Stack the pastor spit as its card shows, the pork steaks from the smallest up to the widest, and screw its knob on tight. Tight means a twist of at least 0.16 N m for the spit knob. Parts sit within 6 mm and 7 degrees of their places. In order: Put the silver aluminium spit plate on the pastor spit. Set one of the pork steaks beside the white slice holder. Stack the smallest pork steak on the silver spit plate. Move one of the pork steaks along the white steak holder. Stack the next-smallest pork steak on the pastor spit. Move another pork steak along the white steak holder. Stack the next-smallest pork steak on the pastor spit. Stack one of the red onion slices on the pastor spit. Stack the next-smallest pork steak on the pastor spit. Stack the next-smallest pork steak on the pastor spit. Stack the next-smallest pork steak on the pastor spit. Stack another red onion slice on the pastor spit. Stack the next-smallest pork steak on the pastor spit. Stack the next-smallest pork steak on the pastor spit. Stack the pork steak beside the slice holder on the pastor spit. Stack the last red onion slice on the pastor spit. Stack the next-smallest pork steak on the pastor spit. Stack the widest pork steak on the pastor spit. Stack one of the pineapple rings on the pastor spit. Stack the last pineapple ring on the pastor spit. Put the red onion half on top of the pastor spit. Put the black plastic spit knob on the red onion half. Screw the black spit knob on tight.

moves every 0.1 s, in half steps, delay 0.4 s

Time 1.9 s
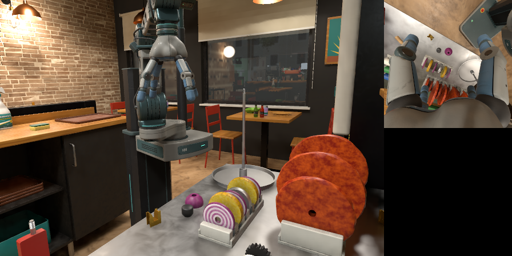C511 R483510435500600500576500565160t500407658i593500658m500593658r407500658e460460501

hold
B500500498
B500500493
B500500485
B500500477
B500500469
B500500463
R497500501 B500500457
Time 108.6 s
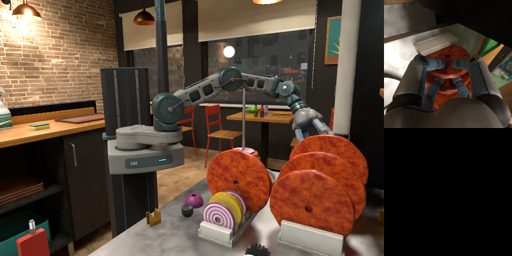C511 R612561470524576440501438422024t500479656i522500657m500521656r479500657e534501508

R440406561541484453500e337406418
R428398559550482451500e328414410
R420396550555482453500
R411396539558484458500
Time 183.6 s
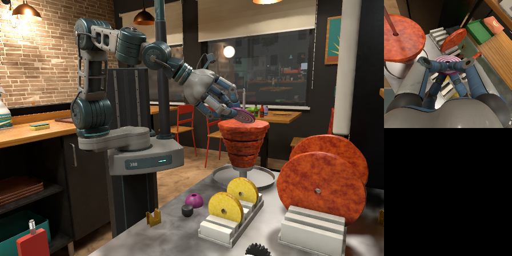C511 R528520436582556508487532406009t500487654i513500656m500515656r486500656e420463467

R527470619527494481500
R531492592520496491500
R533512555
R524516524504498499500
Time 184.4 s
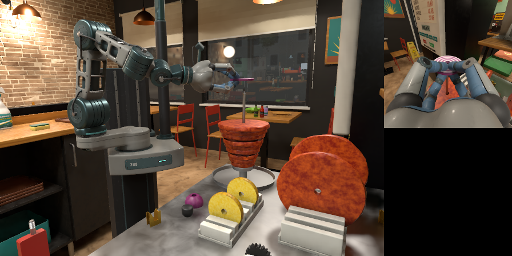C511 R536501478595511528513570430009t500487654i513500656m500515656r486500656e418462475

R497514500497500497500
R496530499496500493500
R497536500
R500534500
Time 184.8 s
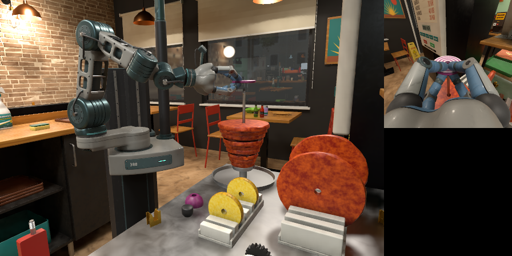C511 R538503479595510529514571431009t500487654i513500656m500515656r486500656e419462474

R499534501t500522487
R500534500499498501500
R503544500495498517500
R504556501490500535500
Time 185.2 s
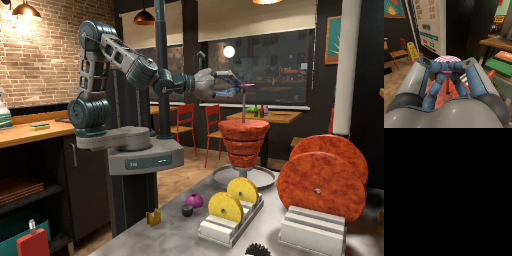C511 R537507479595508529516569429009t500487654i513500656m500515656r486500656e422464472

R503560503486500545500
R503560500486500545500
R501552499492502528500
R500540500m501461467r541501465
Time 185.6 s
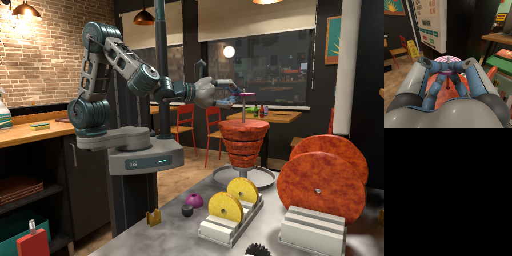C511 R538516479595512530514568428009t500487654i513500656m500515656r486500656e426465470

R497522500499500501500
hold
hold
hold
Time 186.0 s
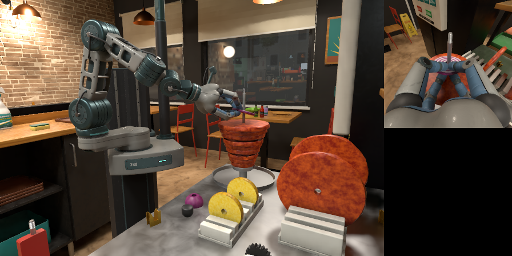C511 R538529479588540527495563423009t500487654i513500656m500515656r486500656e425463472

Rt500511494i477500486m500478486r523500485
Rt500500499i500500501m500500501r500500499
Rt500498500i502500500m500502500r498500500
Rt500496500i504500500m500504500r496500500
Rt500489501i513500499m500511499r488500500
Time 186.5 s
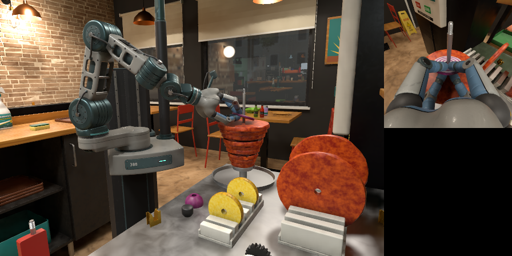C511 R538532479587541527495563422009t500487654i513500656m500515656r486500656e426464472

Rt500484502i516500499m500514500r486500500
Ri513500500
Rt500495502i505500501m500505501r495500501
R493500499
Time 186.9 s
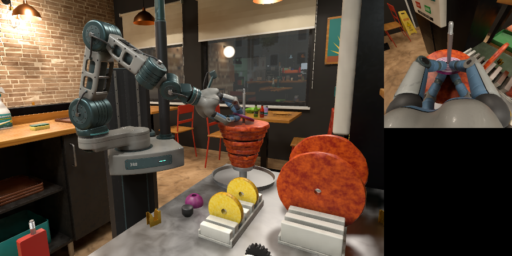C511 R538532479587541527495563422017t500483655i517500657m500518656r482500657e426464472

R479500493
R463498489t500501500r501500500
R456498488
R462492476497500503500
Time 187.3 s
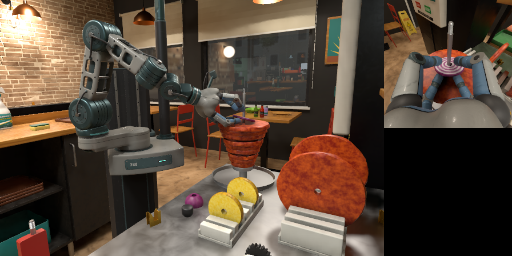C511 R538531479587541527495563422043t500469657i531500657m500531657r469500657e426464472

R477484458492498509500
R506474431480492514500
R540472408468486524500
R561476398458484532500
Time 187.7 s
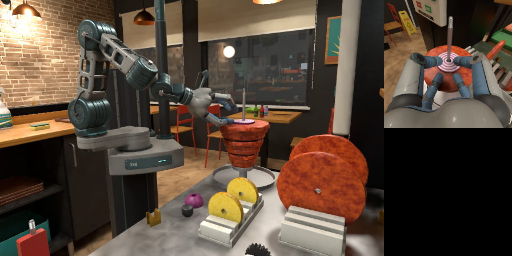C511 R530531477587541527494563422042t500470658i530500658m500530657r470500658e421463473

R570484400451482536500
R567492406449482537500
R567500409449482540500e606522452
R567508406451482542500e618532456
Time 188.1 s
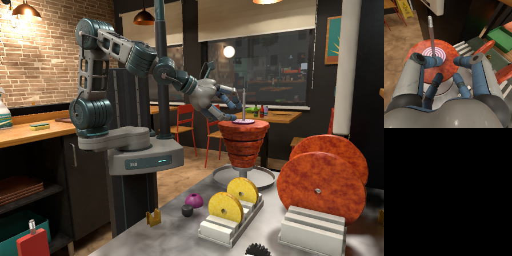C511 R533526461579556524493547412041t500470658i530500658m500530657r470500658e421462470

R568510399452480543500
R567510392459482541500
R564510386465484539500
R558510386473488533500
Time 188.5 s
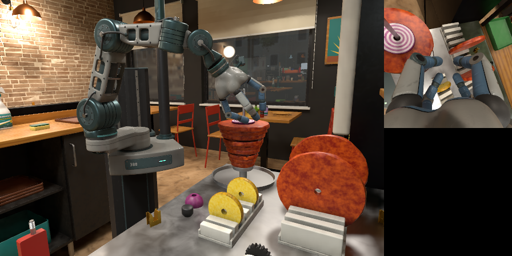C511 R546526441558581509499512401041t500470657i530500658m500530657r470500658e440465460

R554510393482490527500
R544518418487494519500
R531530452493496510500
R515528479
